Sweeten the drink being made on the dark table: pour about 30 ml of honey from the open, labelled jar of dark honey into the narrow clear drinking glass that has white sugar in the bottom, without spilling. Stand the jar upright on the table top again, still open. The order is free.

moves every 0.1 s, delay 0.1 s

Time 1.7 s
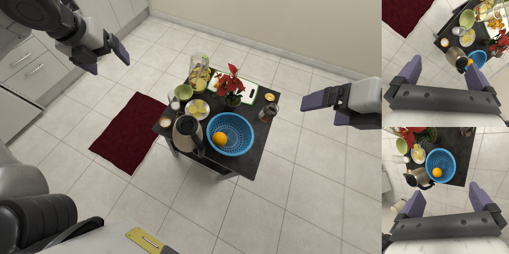C566 R580574293481592534593527477094e626561211 L442572332517596524597479514094e364561295

hold
R501501501
R503505507502501500500
R506511516506502500500
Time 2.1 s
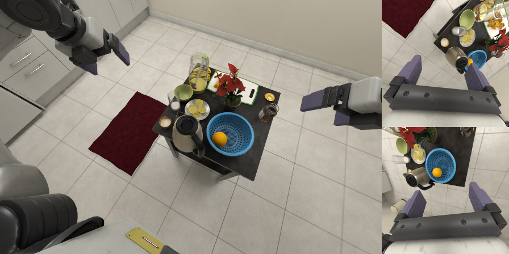C566 R580574294481592535593527477094e626561211 L442572332517596524597479514094e364561295

R510519527509503500500
R515528536513505500500
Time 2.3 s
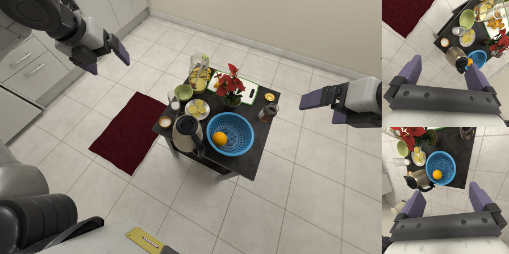C566 R582577298482590539593528477094e626564212 L442572332517596524597479514094e364561295

R520536542516506498500e498532504
R525543545518505496500e496539505
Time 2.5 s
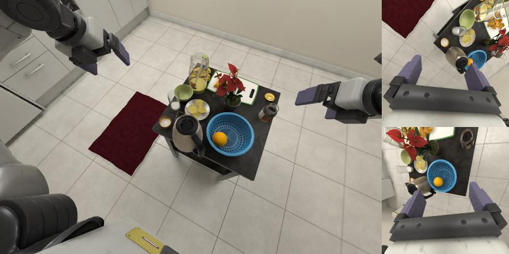C566 R585583305484586548592531476094e626570213 L442572332517596524597479514094e364561296

R527548544519504494500e495541503
R529554541520504492500e494541500
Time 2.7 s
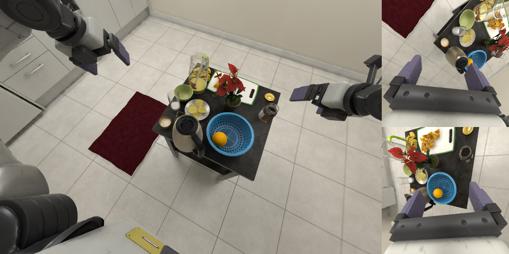C566 R590592315488580559593530477094e625578214 L442572332517596524597479514094e364561296

R528558535520502489500e492544498
R524559527519500487500e491545494
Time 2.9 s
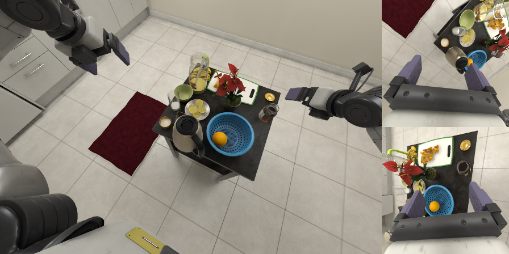C566 R596603323494572570594528479094e623587214 L442572332517596524597479514094e364561295

R519559518517498486500e490544492
R514557511515496485500e490539490
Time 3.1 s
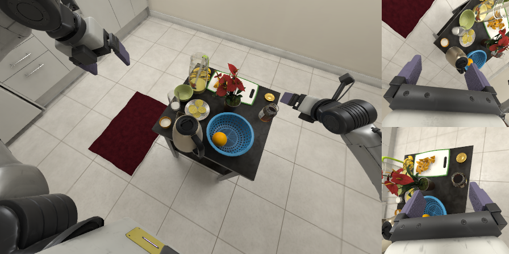C566 R601615328500563578596521483094e621596213 L442572332517596524597479514094e364561295

R509553505513495486500e489536490
R504546501510494488500e490531490
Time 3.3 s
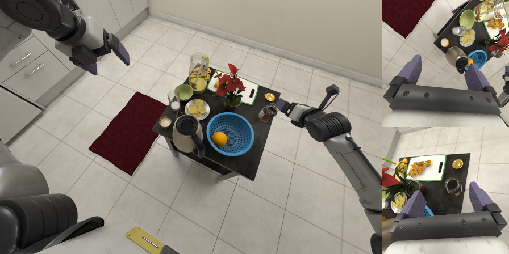C566 R603626330503555584598513488094e619602211 L442572332517596524597479514094e364561295

R501538498507494490500
R499527497505496492500
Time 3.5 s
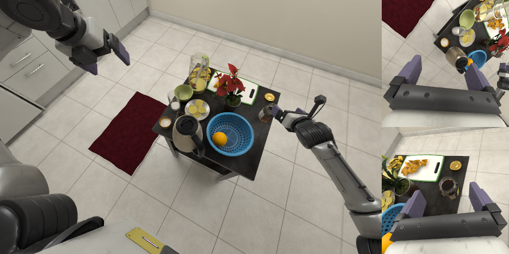C566 R604636330504549587600505493094e617608209 L442572332517596524597479514094e364562296

R499515497503498495500
R499506499
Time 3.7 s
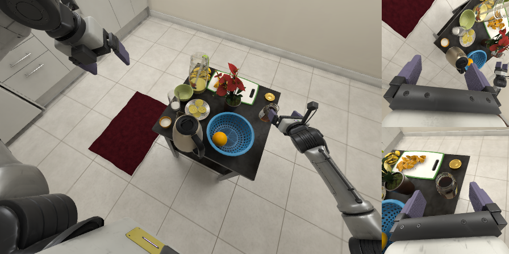C566 R604640329504546589600500495094e616610208 L442572332517596524597479514094e364561296

R500501500
hold
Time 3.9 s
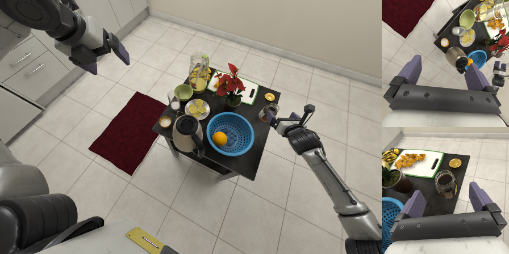C566 R603641329504546589600500496094e616610208 L442572332517596524597479514094e364561296

hold
R499506503
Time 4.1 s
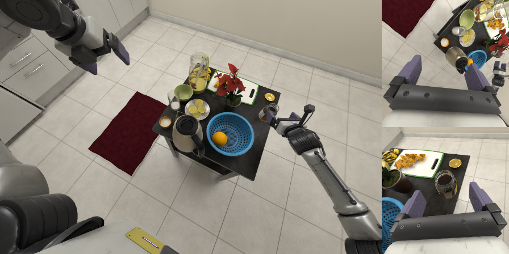C566 R604641329504546589600500496094e616610208 L442572332517596524597479514094e364561296

R499514507500499500500
R498524511
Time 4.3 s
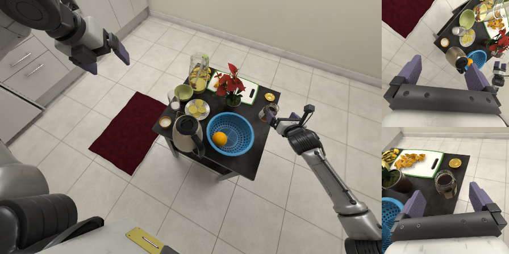C566 R603642330504546589600500496094e615611209 L442572332517596524597479514094e364561296

R499529514
R499532517
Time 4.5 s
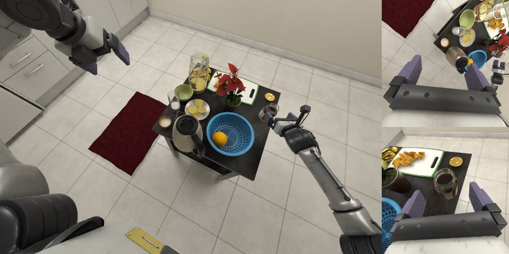C566 R603649333503546589600500497094e613614212 L442572332517596524597479514094e364561296

R500530519
R500523519
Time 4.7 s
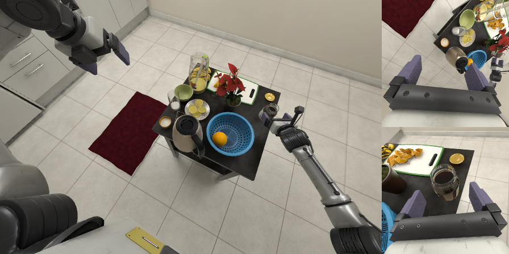C566 R603654336503546589600500497094e609616217 L442572332517596524597479514094e364561296

R499515518500500500500
R500510515
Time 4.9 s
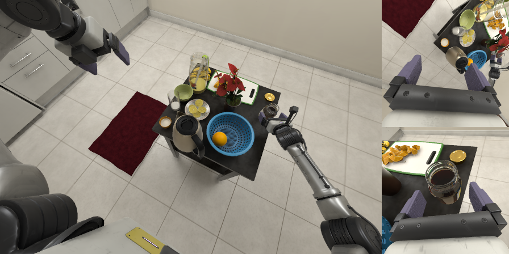C566 R603659341503545589600500497094e607616221 L442572332517596524597479514094e364561296

R500507512
R500504507
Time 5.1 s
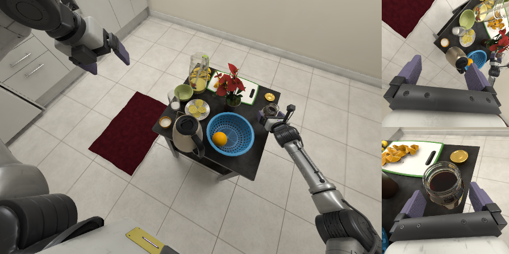C566 R603661343503546589600500497094e605616224 L442572332517596524597479514094e364561296

R500501503
hold
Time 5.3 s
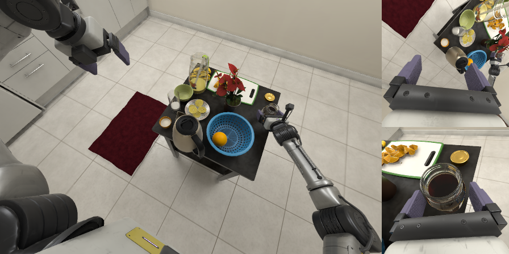C566 R603661344503546589600500497094e604616225 L442572332517596524597479514094e364561296

R500500500500500500460
R500500500500500500460
R500500500500500500460
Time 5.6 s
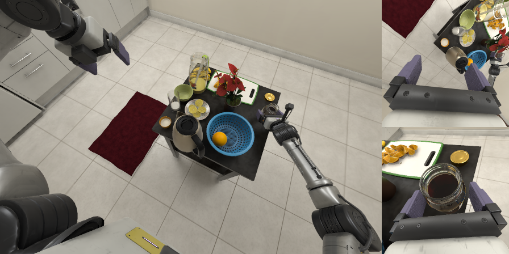C566 R603661344503546589600500497094e604616225 L442572332517596524597479514094e364561296

hold
R500500500500500500460
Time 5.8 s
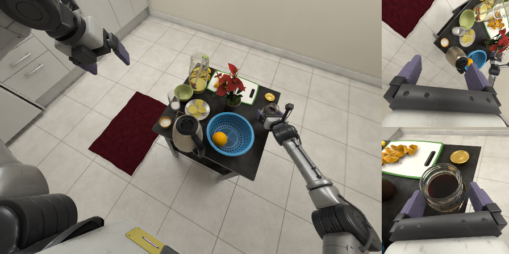C566 R603661344503546589600500497083e604616225 L442572332517596524597479514094e364561296

R500500500500500500460
R500500500500500500460
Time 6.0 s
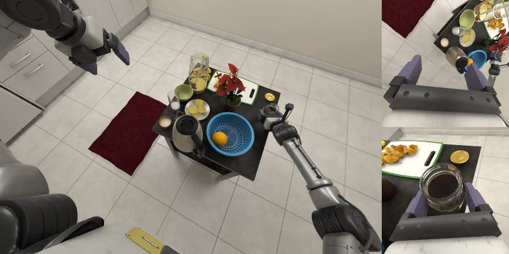C566 R603661344503546589600500497070e604615225 L442572332517596524597479514094e364561296

R499500500500500501490
R499500500500500501490
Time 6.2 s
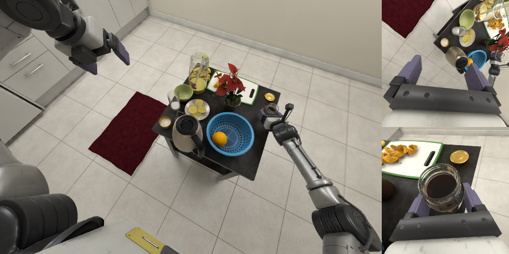C566 R603661344503546589600500497070e604615225 L442572332517596524597479514094e364561296

R499500500500500500490
R499499500
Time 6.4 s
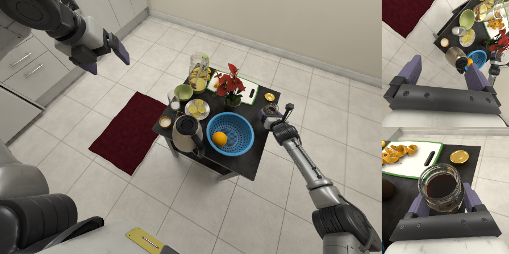C566 R603661344503546589600500497070e604616225 L442572332517596524597479514094e364561296

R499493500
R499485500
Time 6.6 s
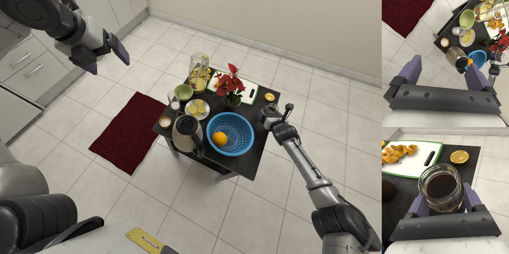C566 R603661344503546589600500496069e605615225 L442572332517596524597479514094e364561296

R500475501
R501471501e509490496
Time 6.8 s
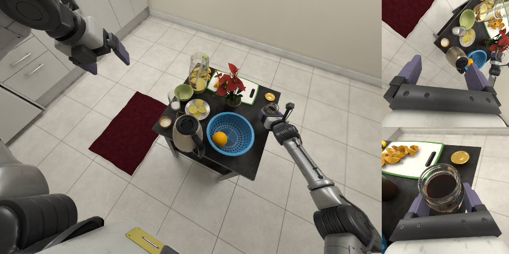C566 R602658344503546589600500497070e606613224 L442572331517596524597479514094e364561296

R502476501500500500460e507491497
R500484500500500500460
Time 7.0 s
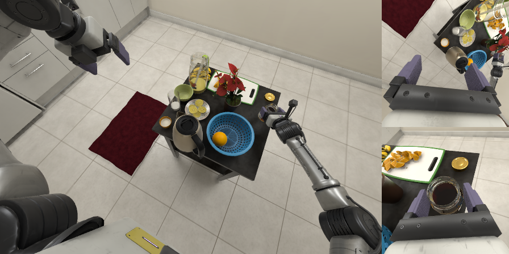C566 R603651344503546589600500497072e608611224 L442572332517596524597479514094e364561296

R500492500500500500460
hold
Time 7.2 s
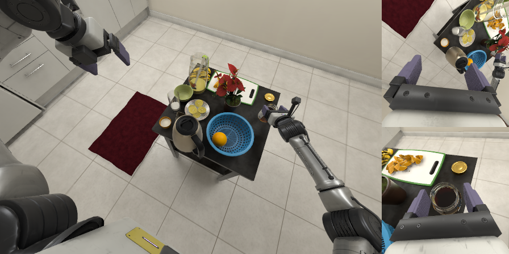C566 R602649344503546589600500497072e608611223 L442572332517596524597479514094e364561295

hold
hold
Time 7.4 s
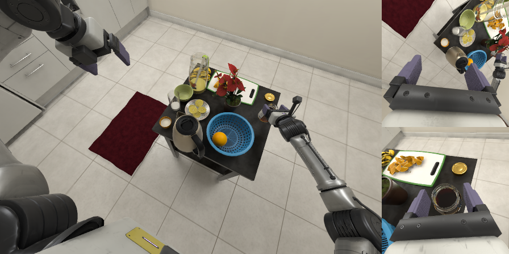C566 R603649344503546589600500497072e609611224 L442572332517596524597479514094e364561295

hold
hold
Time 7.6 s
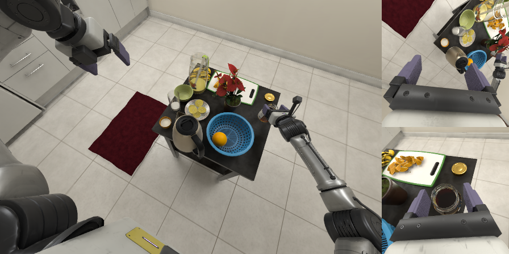C566 R603649344503546589600500497072e609611224 L442572332517596524597479514094e364561295

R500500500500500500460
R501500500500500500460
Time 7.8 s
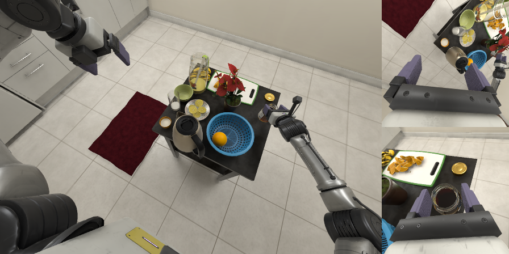C566 R602649344503546589600500497060e609611224 L442572332517596524597479514094e364561295

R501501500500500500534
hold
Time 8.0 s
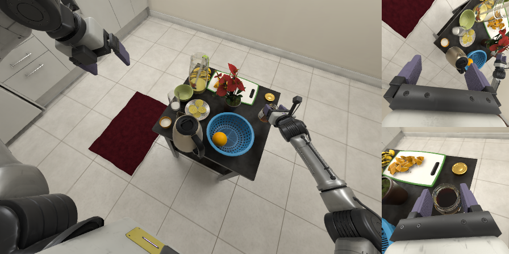C566 R603649344503545589600500497059e609610223 L442572332517596524597479514094e364561295

hold
hold
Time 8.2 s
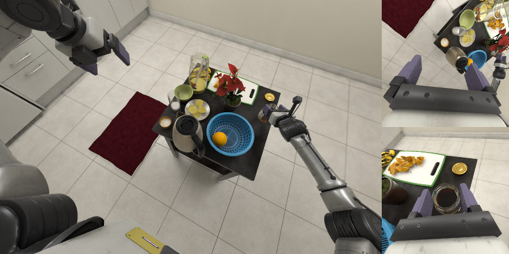C566 R603649344503545589600500497059e609611223 L442572332517596524597479514094e364561295

hold
hold
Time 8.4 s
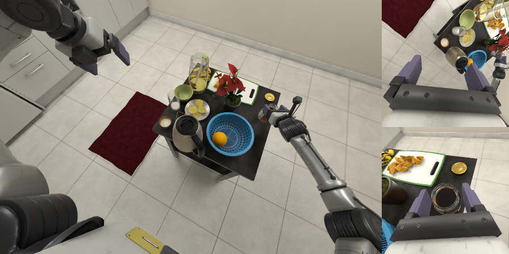C566 R603649344503546589600500497077e609611224 L442572332517596524597479514094e364561295

hold
hold
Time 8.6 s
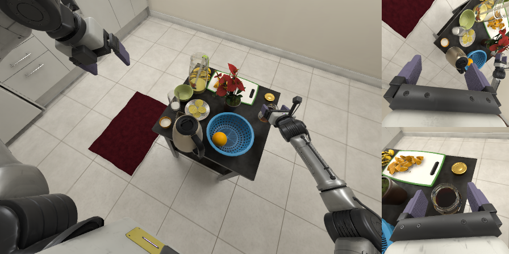C566 R603649344503546589600500497094e609611224 L442572332517596524597479514094e364561295

R499502501
R499506501
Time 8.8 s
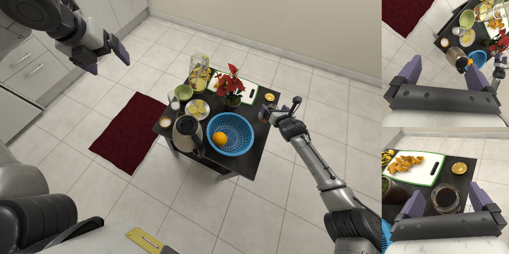C566 R603649344503546589600500497094e608611224 L442572332517596524597479514094e364561295

R498513500
R498519499
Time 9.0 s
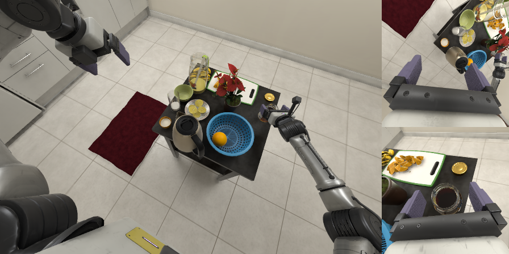C566 R602651345503546589600500497094e608612224 L442572332517596524597479514094e364561295

R498522499
R498520500
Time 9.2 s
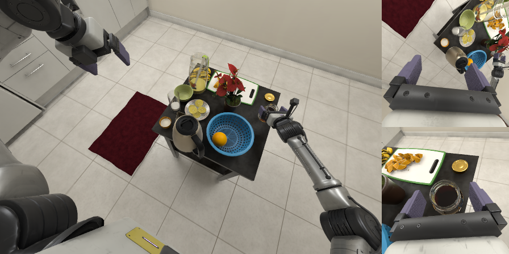C566 R602655344503546589600500497094e606614224 L442572332517596524597479514094e364561295

R499516500
R500513501
